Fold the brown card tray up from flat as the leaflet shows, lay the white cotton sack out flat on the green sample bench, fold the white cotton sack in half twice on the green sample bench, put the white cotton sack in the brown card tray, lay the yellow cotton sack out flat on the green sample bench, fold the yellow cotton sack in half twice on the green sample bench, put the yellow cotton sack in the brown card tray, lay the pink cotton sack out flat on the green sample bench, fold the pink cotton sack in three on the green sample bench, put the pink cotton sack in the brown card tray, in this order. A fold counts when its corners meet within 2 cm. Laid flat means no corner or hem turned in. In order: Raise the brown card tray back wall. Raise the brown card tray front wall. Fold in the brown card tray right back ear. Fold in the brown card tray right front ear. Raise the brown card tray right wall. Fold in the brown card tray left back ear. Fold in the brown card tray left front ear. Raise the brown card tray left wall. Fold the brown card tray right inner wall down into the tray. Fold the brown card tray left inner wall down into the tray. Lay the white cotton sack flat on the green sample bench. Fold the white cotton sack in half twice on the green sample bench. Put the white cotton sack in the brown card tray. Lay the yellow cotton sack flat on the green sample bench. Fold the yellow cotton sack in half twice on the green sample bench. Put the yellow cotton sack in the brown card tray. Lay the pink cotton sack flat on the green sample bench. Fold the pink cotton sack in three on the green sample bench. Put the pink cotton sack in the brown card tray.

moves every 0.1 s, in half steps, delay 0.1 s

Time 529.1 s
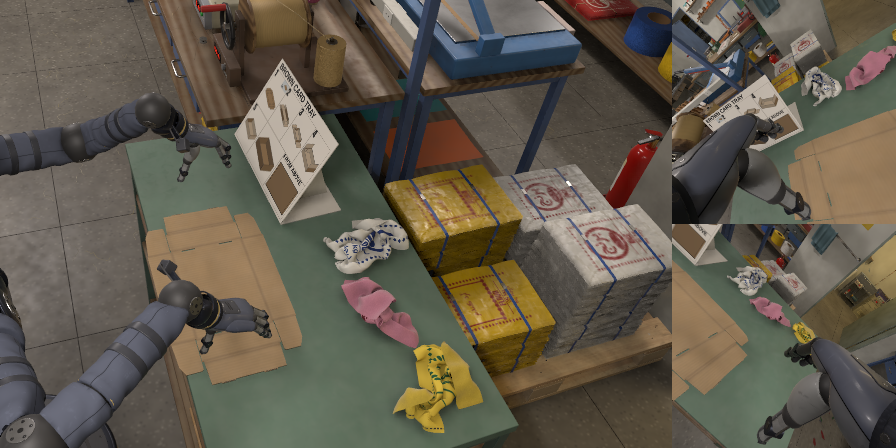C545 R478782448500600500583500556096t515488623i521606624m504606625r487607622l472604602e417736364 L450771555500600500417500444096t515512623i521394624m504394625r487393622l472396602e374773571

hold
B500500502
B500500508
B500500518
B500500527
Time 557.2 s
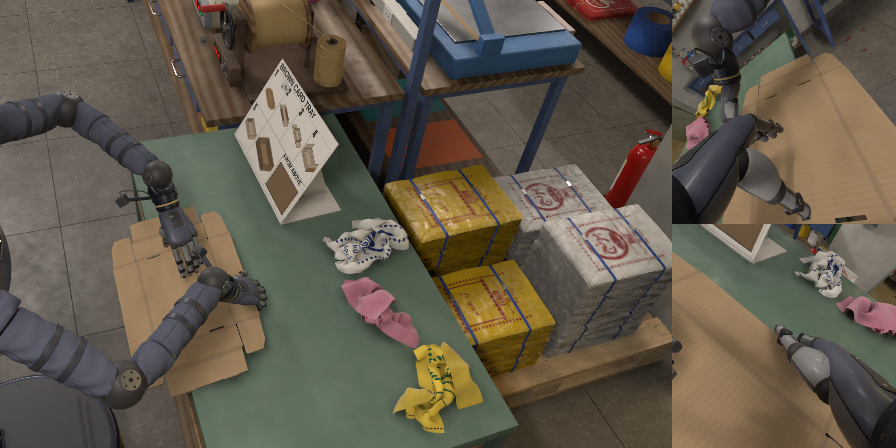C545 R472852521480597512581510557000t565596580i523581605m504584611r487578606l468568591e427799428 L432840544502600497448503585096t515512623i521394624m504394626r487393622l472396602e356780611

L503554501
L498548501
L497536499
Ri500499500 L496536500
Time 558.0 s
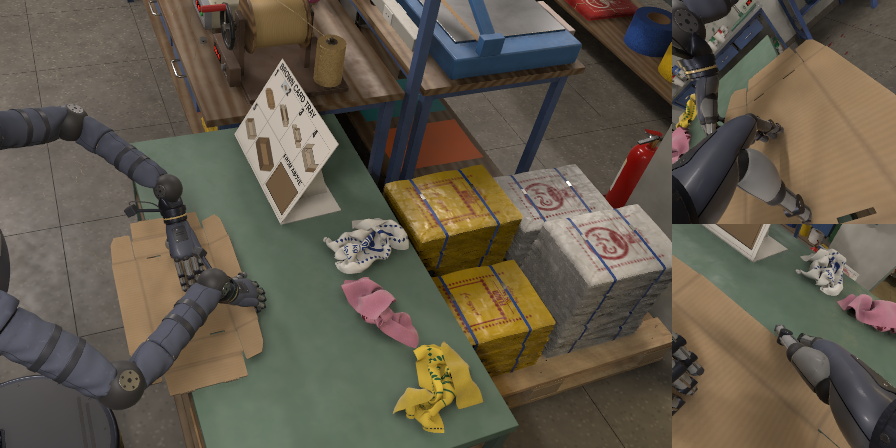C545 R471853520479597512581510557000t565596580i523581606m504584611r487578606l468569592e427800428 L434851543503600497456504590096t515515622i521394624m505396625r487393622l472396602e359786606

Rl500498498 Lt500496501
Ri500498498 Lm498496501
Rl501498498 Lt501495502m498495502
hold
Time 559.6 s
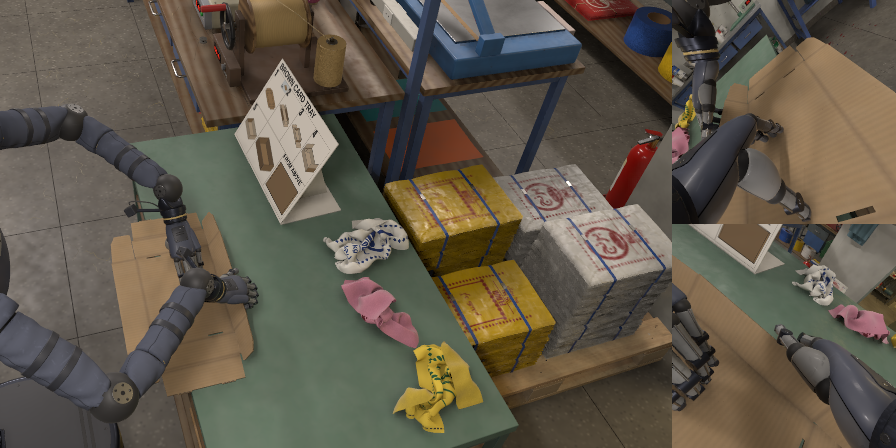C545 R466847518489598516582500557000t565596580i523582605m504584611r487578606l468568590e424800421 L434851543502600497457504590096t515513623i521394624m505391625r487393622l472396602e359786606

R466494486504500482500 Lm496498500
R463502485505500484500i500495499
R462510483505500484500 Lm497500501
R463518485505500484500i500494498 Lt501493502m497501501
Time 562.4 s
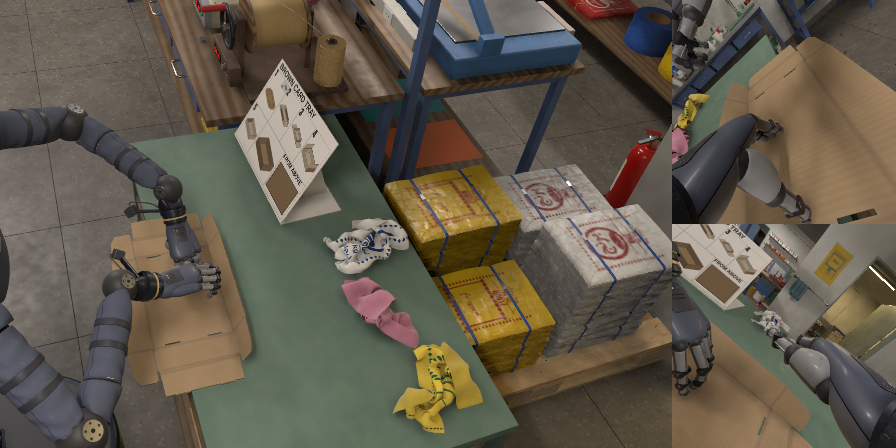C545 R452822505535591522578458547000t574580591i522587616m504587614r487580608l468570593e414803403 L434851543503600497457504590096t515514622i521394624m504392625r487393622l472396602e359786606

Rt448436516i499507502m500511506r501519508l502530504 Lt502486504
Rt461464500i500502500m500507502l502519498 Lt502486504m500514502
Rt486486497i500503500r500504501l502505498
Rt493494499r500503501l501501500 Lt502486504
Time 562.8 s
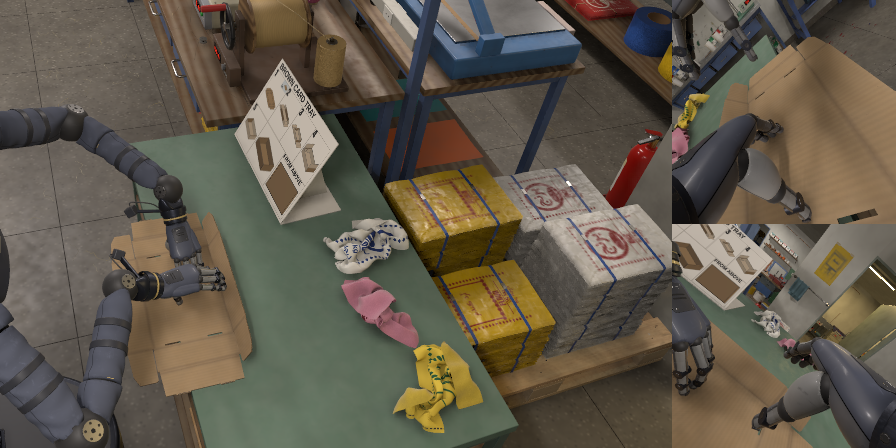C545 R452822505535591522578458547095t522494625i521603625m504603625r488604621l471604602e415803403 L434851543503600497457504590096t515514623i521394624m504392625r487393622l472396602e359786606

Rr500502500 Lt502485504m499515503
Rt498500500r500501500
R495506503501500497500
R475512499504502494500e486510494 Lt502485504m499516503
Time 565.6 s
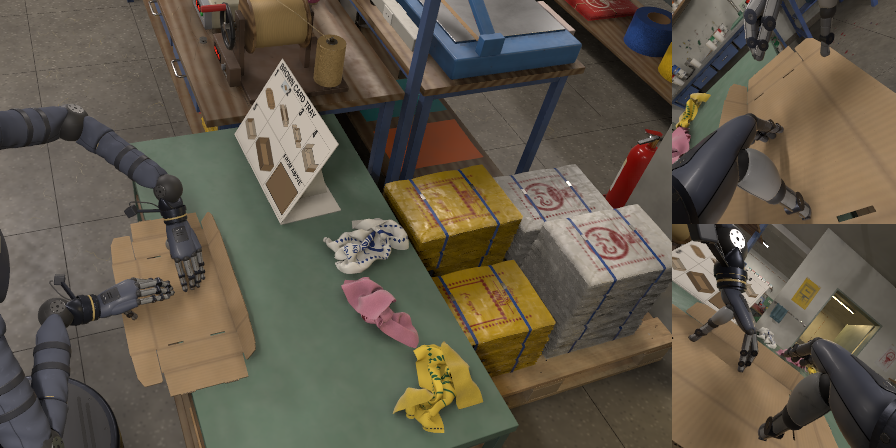C545 R423835506554578531568437539096t515491624i521606624m504606625r488607622l472605602e393818401 L434851543503600497456504590096t515512623i521394624m503394625r487393622l472396602e359786606

R540500518487500522500
R540506518487500522500
R540510518487500522500e540488529 Lm502517502
R538514517487500522500e539486527
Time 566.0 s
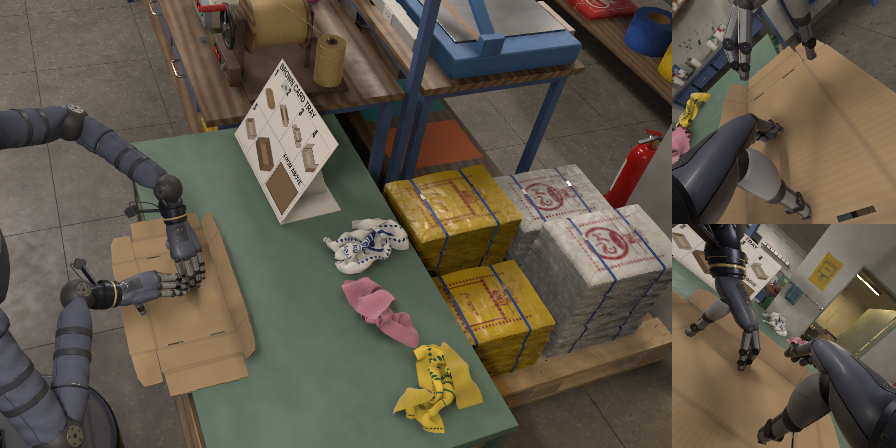C545 R431834509540589523577454544096t515488623i521606624m504606625r488607622l472605602e401817407 L434851543503600497456504590096t515512623i521394624m503394625r487393622l472396602e359786606

R538518517489500522500 Lt501484504m503517502
R535522516489500522500
R533524512488500520500 Lt500484504
R528526511489500519500 Lm502516502
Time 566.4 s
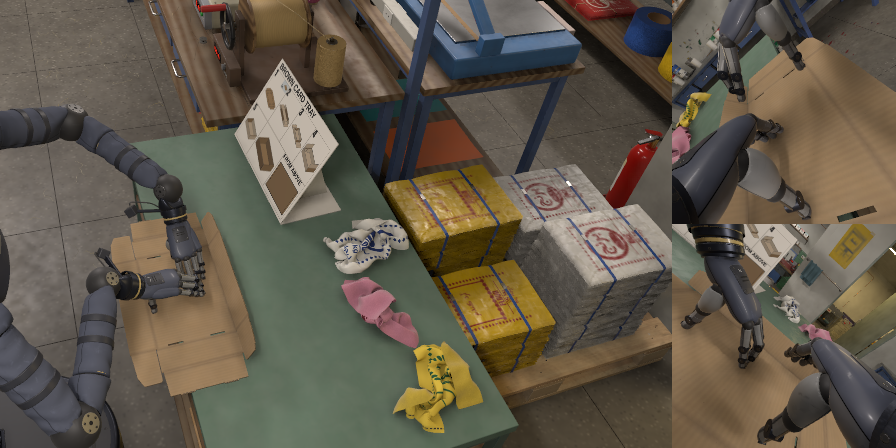C545 R438838512525596514583471548096t515488623i521606624m504606625r488607622l472605602e408814413 L435851543503600497456504590096t516512623i521394624m504394625r487393622l472396602e359786606

R521520510492500515500 Lt500485504
hold
R496498500499500503500
R483488493 Lm502515502
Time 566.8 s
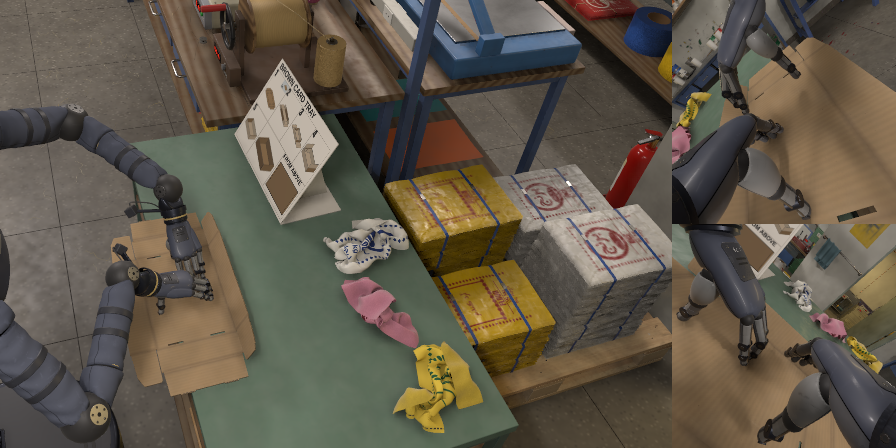C545 R441842513515599509585483549096t515488623i521606624m504606625r488607622l472605602e411813417 L435851543503600497456504590096t516511623i521394624m504395625r487393622l472396602e359786606

R472482489
R468478490 Lt499486503
R467474488
R469468484e505494493 Lm502514503
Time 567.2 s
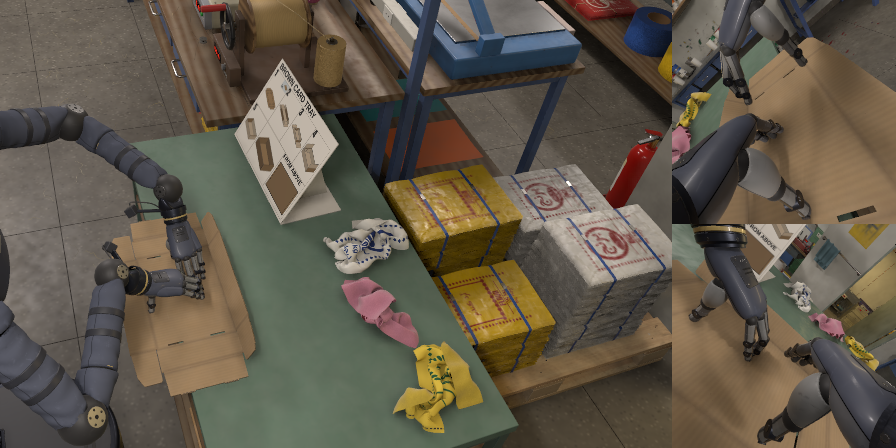C545 R435838511514599509586483549096t515488623i521606624m504606625r488607622l472605602e410814416 L435851543503600497456504590096t516511623i521394624m504394625r487393622l472396602e359786606

R477462482 Lt499486503
R493458486
R503462489 Lm502514502
R506480495
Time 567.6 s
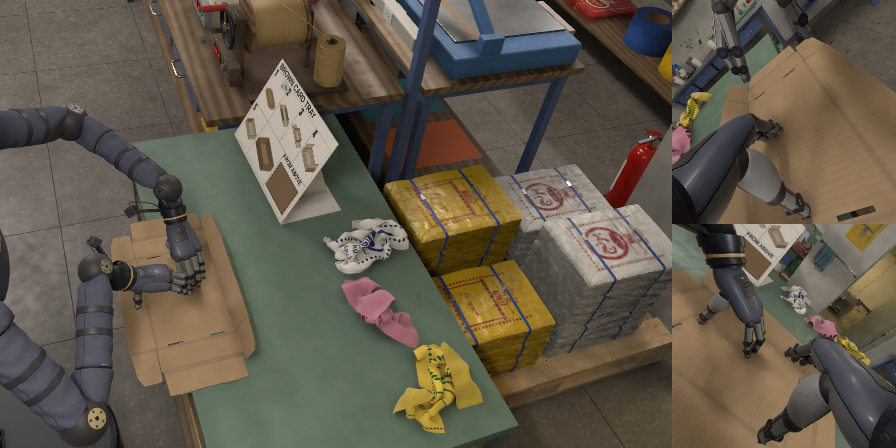C545 R430829507515599509586483549096t515488623i521606624m504606625r488607622l472605602e411812415 L434851543503600497455504589096t515512623i521394624m504394626r487393622l472396602e359786606

Lt499487503
R504502503 Lm502513502
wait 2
Lm502512502
R506504504
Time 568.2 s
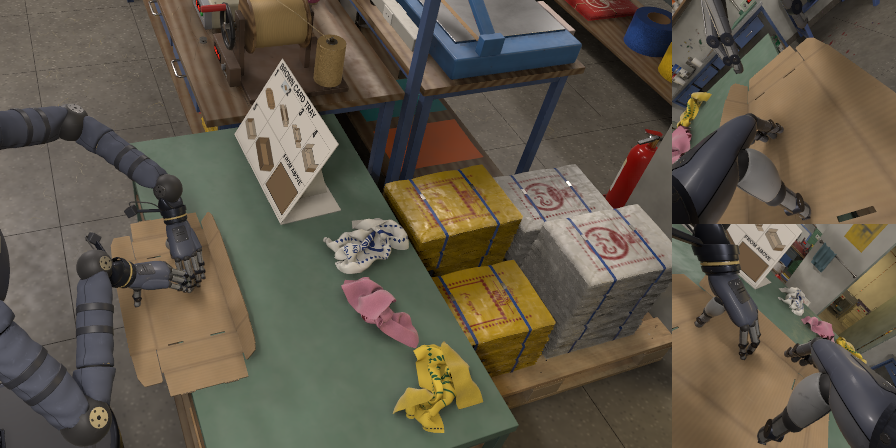C545 R430827506514599509586483549096t515488623i521606624m504606625r488607622l472605602e412812415 L435851543503600497455504589096t515512623i521394624m504395626r487393622l472396602e359786606

R509504504
hold
Lt499487503m502511501
hold
hold
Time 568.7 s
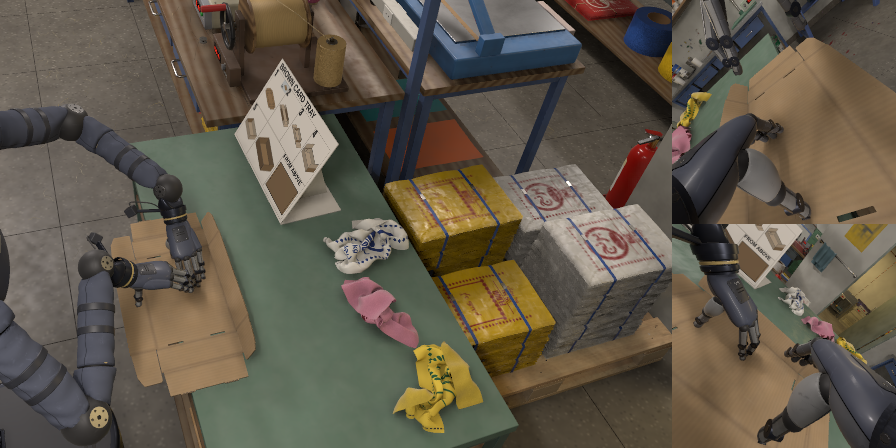C545 R431827507514599509586483549096t515488623i521606624m504606625r488607622l472605602e412812415 L434851543503600497455504589096t515512623i521394624m504395626r487393622l472396602e359786606

hold
hold
Lm502510502
hold
Lt499488503
hold
Lm502510503
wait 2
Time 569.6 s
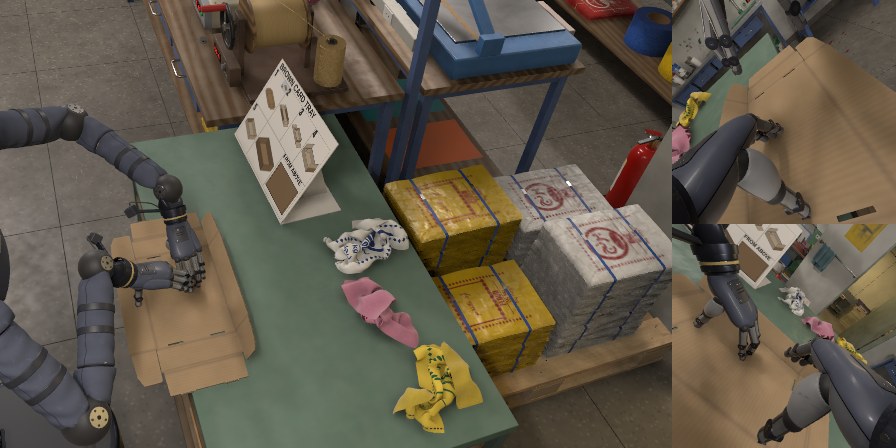C545 R431827507514599509586483549096t515488623i521606624m504606625r488607622l472605602e412812415 L434851543503600498455503589096t515512623i521394624m504394625r487393622l472396602e359786606

Lm502510502
hold
Lm502509502
Lt499489503
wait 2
Lt499490502
Lm501508502
hold
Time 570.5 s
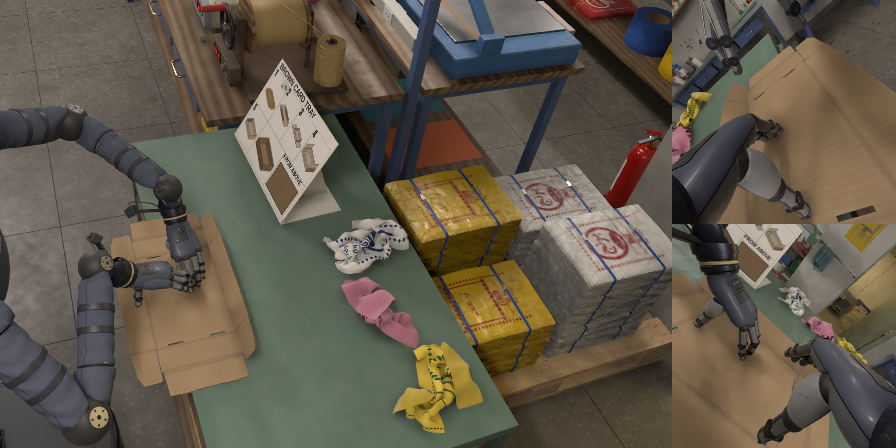C545 R431827507514599509586483549096t515488623i521606624m504606625r488607622l472605602e412812415 L434851543503600497455504589096t515511623i521394624m504394626r487393622l472396602e359786606

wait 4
Lt499490502
Lm502507501
Lt499491502
Lt499492502
Lt499493501m502507502
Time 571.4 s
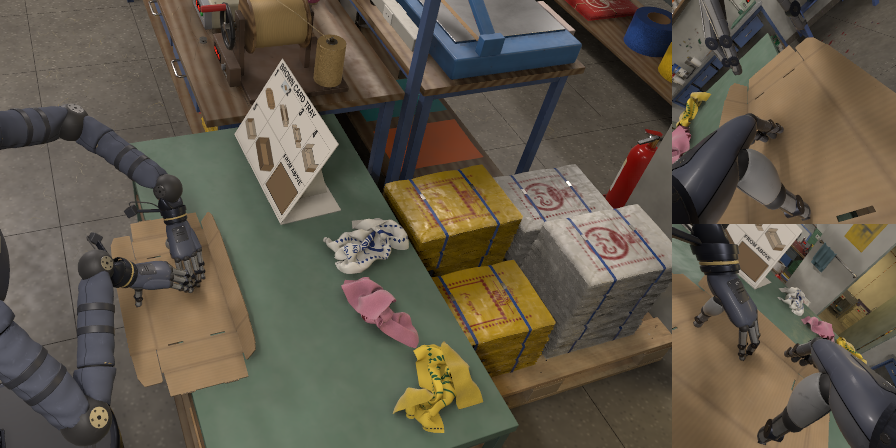C545 R431827507514599509586483549096t515488623i521606624m504606625r488607622l472605602e412812415 L434851543503600498455503589096t515512623i521394624m504394625r487393622l472396602e359786606

Lt499495501
Lm502506502
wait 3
Lm502506503
hold
hold
Lm502505502
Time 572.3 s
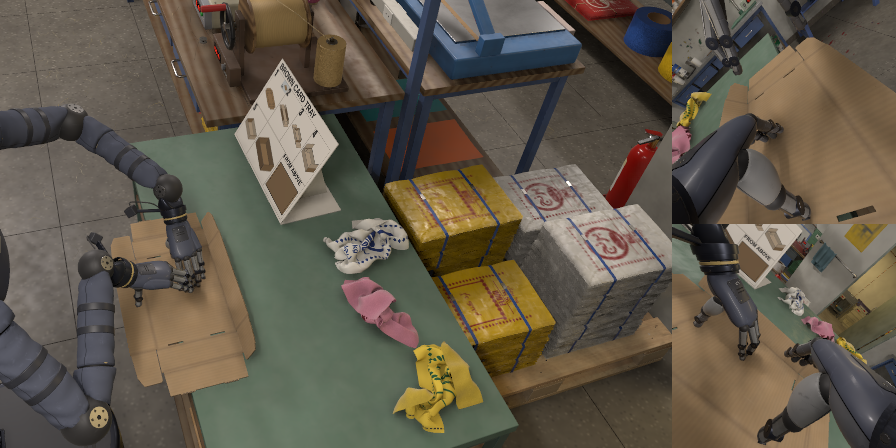C545 R431827507514599509586483549096t515488623i521606624m504606625r488607622l472605602e412812415 L434851543503600497455504589096t515512623i521394624m504394626r487393622l472396602e359786606

hold
R498504501501500497500
R487508497507500487500
R474514493515500477500
R460520487520500465500
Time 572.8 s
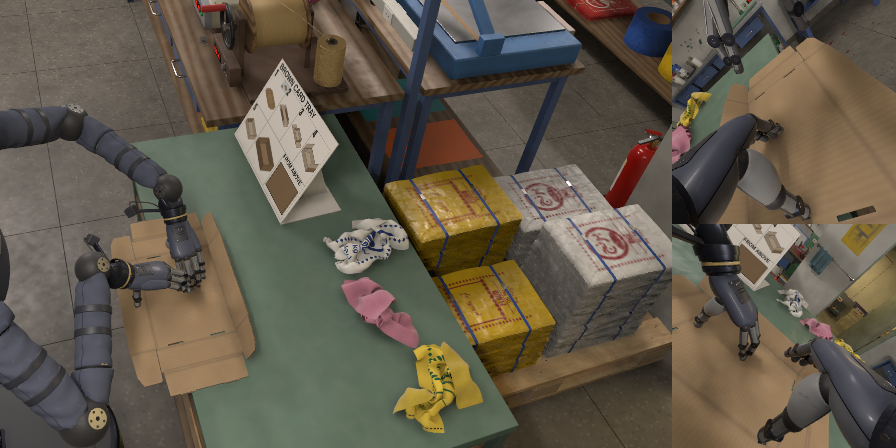C545 R429827507519598511585478549096t515488623i521606624m504606625r488607622l472605602e410812413 L435851543503600497455504589096t515512623i521394624m504394626r487393622l472396602e359786606

R449522483525498456500 Lm501504501
R444522483528498454500e429512440
R444524483528498454500e434508450
R446526487528498454500e440508461
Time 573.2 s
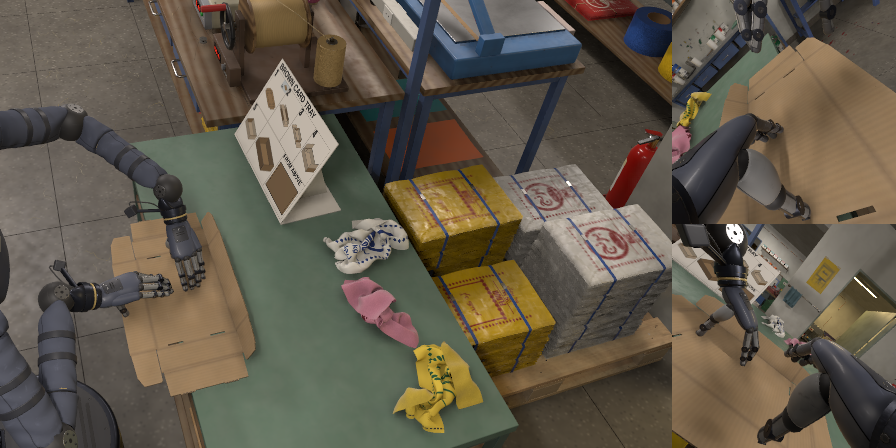C545 R420830504547584527573446542096t515488623i521605624m504606625r488607622l472605602e397816401 L434851543503600497455504589096t515512623i521394624m504394625r487393622l472396602e359786606

R452532489524498459500e451510478
R468542494517498471500
R486554498510498484500 Lm502503501
R502558504505500493500
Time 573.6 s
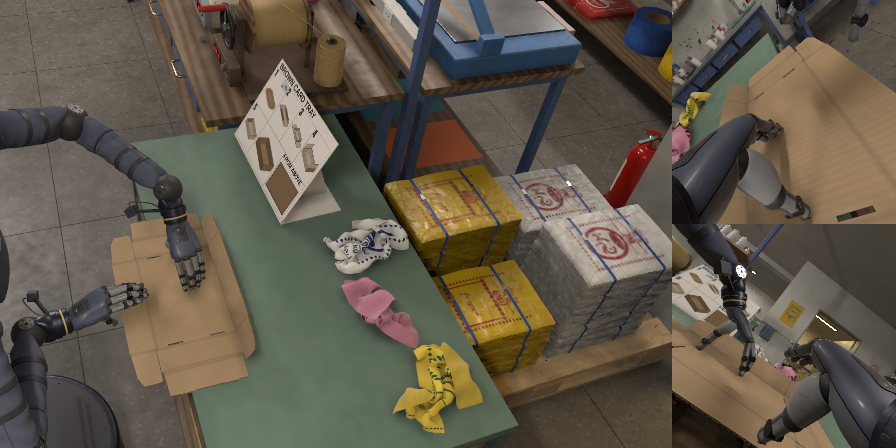C545 R410836501568561541552421531096t515488623i521605624m504606625r488607622l472605602e386818396 L434851543503600498455503589096t515512623i521394624m504394625r487393622l472396602e359786606

R515554508
R531536511 Lm502503502
R537520515
R535506516
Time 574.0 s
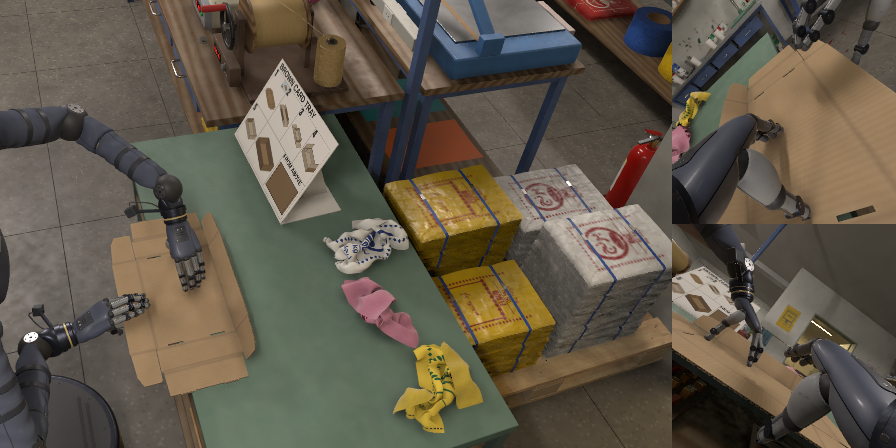C545 R412846502570557542549418529096t515488623i521605624m504606625r488607622l472605602e385820398 L434851543503600498455503589096t515512623i521394624m504394625r487393622l472396602e359786606

R529492512
R520480508
R518472504e517490498 Lt500496501
R519468506t500506502 Lm502503502
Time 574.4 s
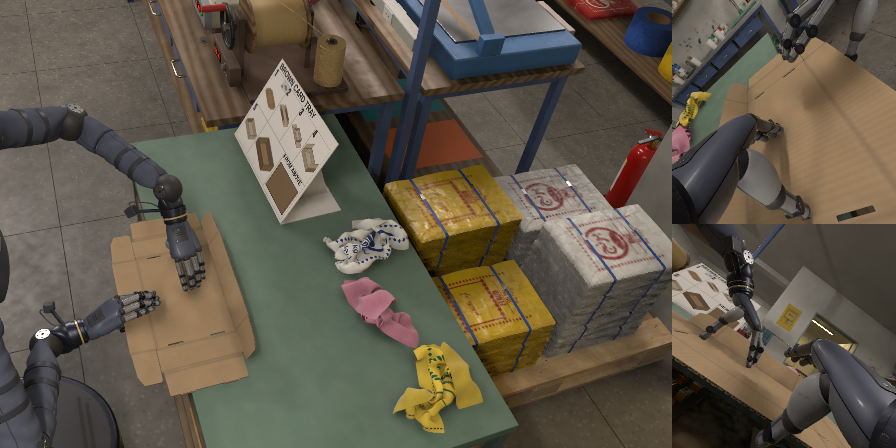C545 R417845505570558542550419530096t515483621i521605624m504606625r488607622l472605602e387820399 L434851543503600498455503589096t515512623i521394624m504394625r487393622l472396602e359786606

R520468508t499508503
R520474508t499509503
R517482507t500512504
R514490506t500515505
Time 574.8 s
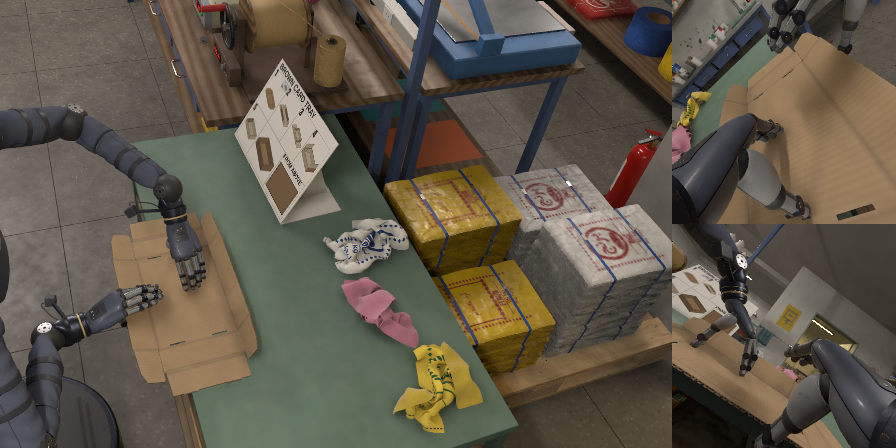C545 R419839505569559542550419530096t515479620i521605624m504606625r488607622l472605602e390818399 L435851543503600498455503589096t515512623i521394624m503394626r487393622l472396602e359786606

R512494505t500516505 Lm503502501
Rt500516505 Lm504502501
Rt500516505
Rt501516504
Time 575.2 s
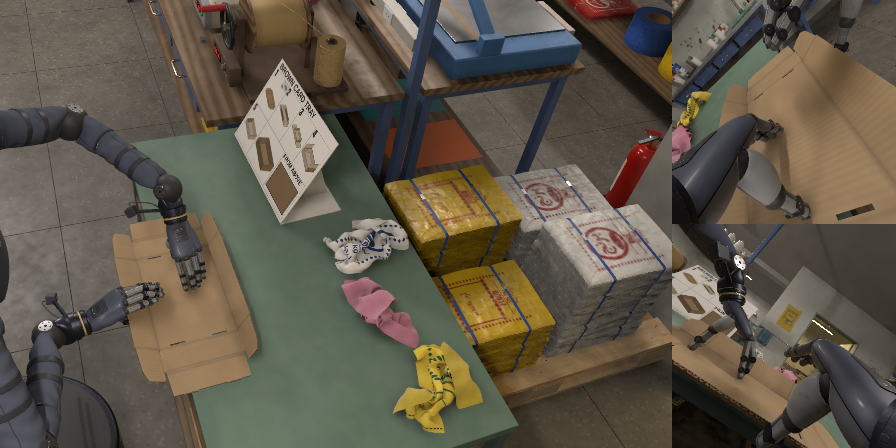C545 R419838505569559542550419530096t515484621i521605624m504606625r488607622l472605602e390818399 L435851543503600498455503589096t515512623i521394624m503394625r487393622l472396602e359786606

Rt501516504
hold
Rt501511503 Lm505502501
R514494506501498497500t501509502
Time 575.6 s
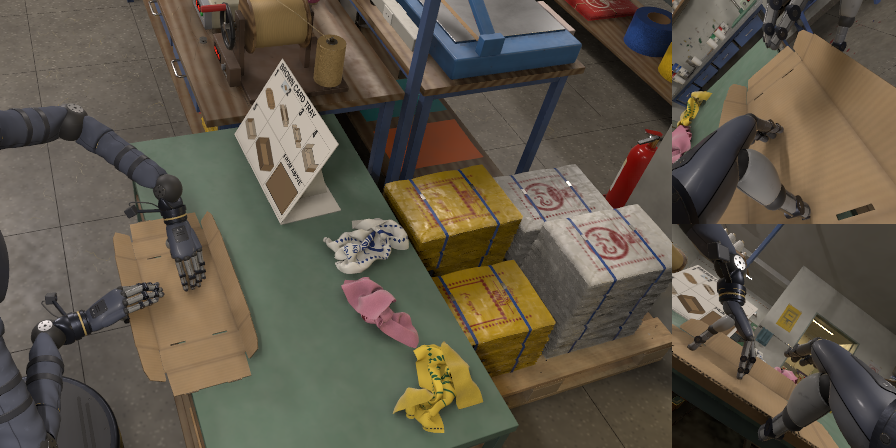C545 R419838505569559542550419530096t514490623i521605624m504606625r488607622l472605602e390818399 L435851543503600498455503589096t515512623i521394624m503394625r487393622l472396602e359786606

R519488506
R525480510498498501500t502508502
R531474511496498506500t501506501
R537476515494500510500t500506501
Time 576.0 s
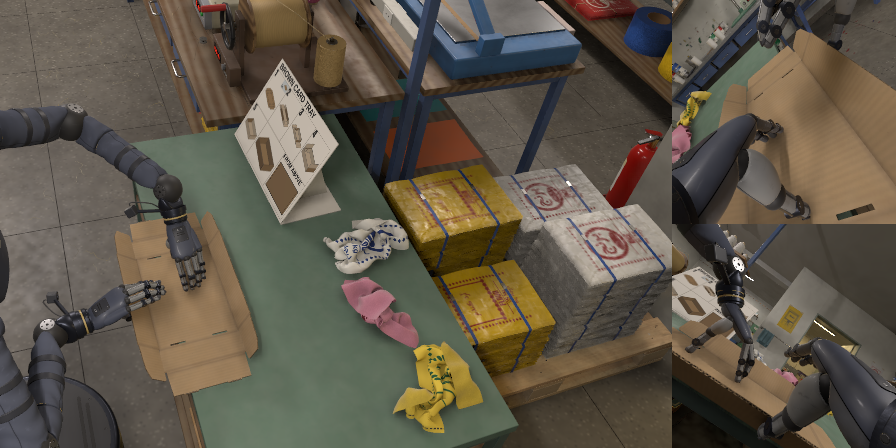C545 R421836506568559543550420531096t516491624i521605624m504606625r488607622l472605602e392817398 L435851543503600498455503589096t515512623i521394624m504393625r487393622l472396602e359786606

R540482518489500514500t499506501
R541486519488500520500t498508502 Lm503503501
R542492521487500522500t497507501e539492523
R545498522485500523500t497506501e543490527
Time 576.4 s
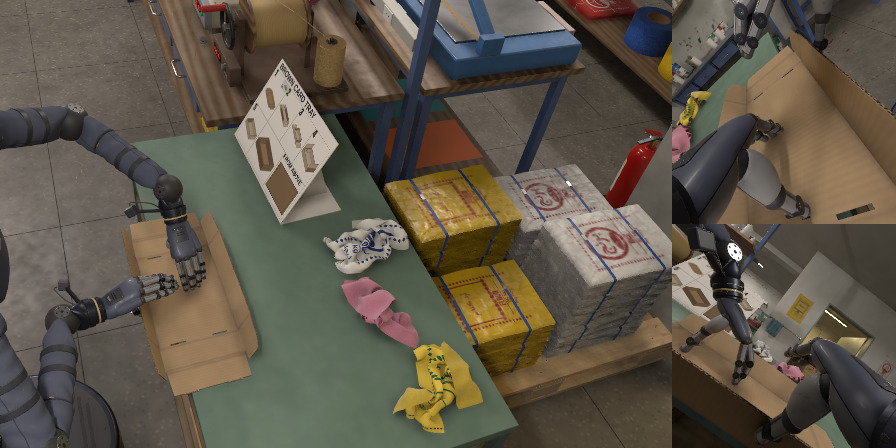C545 R427833508560570538559429537096t517486622i521605624m504606625r488607622l472605602e396816400 L435851543503600498455503589096t515512623i521394624m505393625r487393622l472396602e359786606

R545502522483500524500e541488528
R542506521483500524500t497506501
R541510519483500524500
R540514518484500526500t497507501 Lm502503502
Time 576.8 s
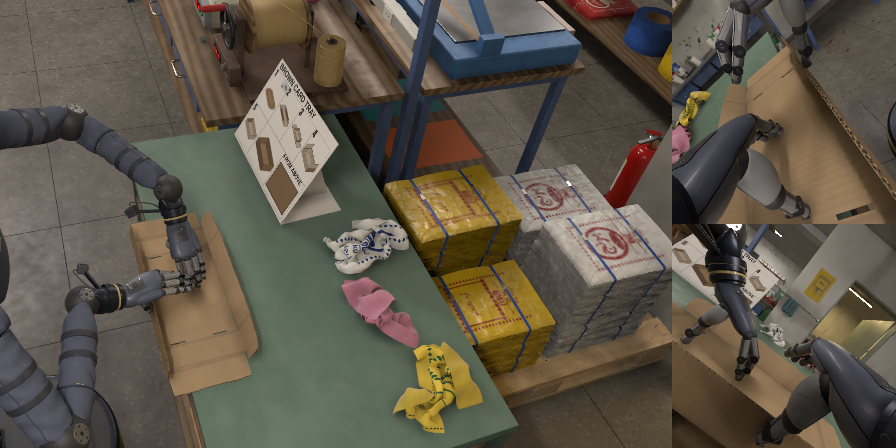C545 R434834512546584529571446545096t516486622i521605624m504606625r488607622l472605602e405813406 L435851543503600498455503589096t515512623i521394624m505393625r487393622l472396602e359786606

R540518518482500527500t497507501
R538522517481500525500t496506501 Lm502504502
R535524516483500524500
R530524514486500521500 Lt501496501
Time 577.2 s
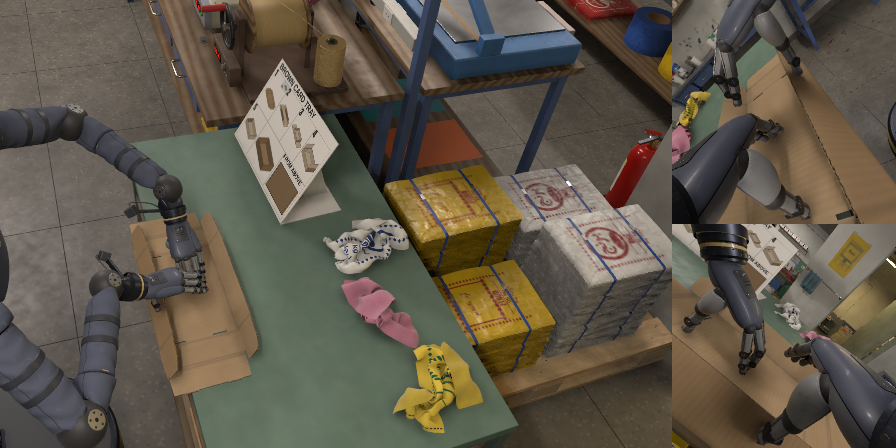C545 R439839514527595518580468550096t516487622i521605624m504606625r488607622l472605602e412811413 L435851543503600498455503589096t515512623i521394624m504393625r487393622l472396602e359786606

R525522510487500518500
R516514505492500511500
R507504501497500504500
R495494494e504494494
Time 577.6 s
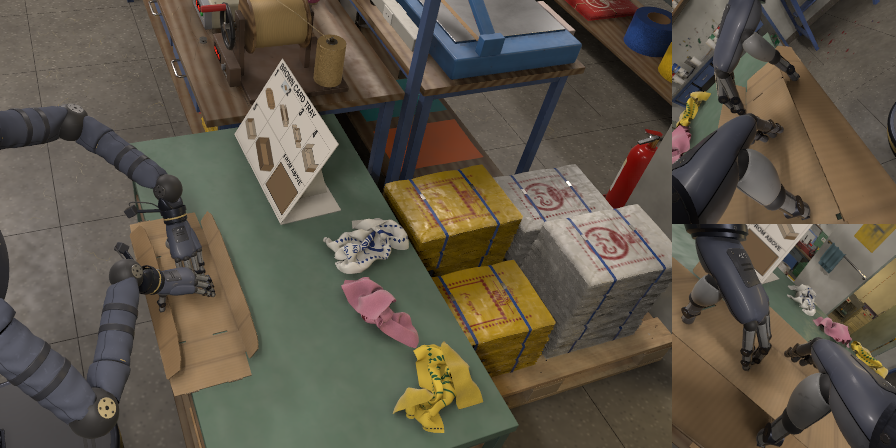C545 R442842516514599509584484552096t515485622i521605624m504606625r488607622l472605602e416809418 L434851543503600498455503589096t515511623i521394624m504393625r487393622l472396602e359786606

R484484490
R477478489
R471476488
R474470484
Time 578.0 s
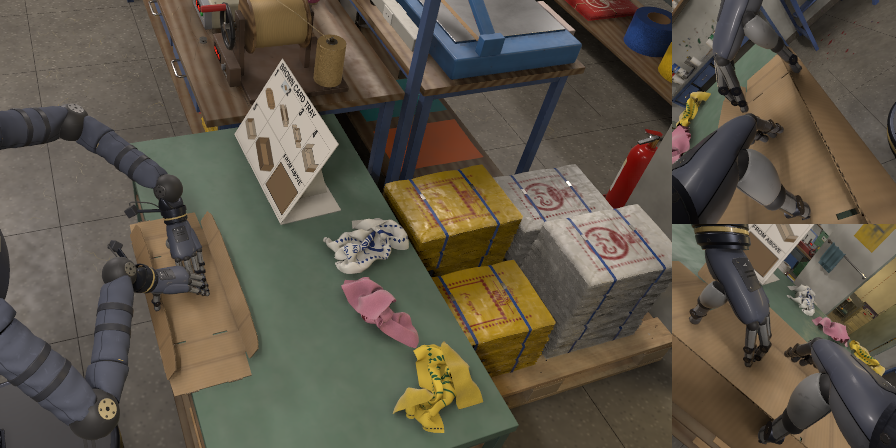C545 R438839514514599509584484552096t514489622i521605624m504606625r488607622l472605602e416809416 L435851543503600498455503589096t515512623i521394624m504393625r487393622l472396602e359786606

R477462482 Lm502505502
R490458485t500502500
R503458487t501500501 Lt501496501
R506474495t502497500
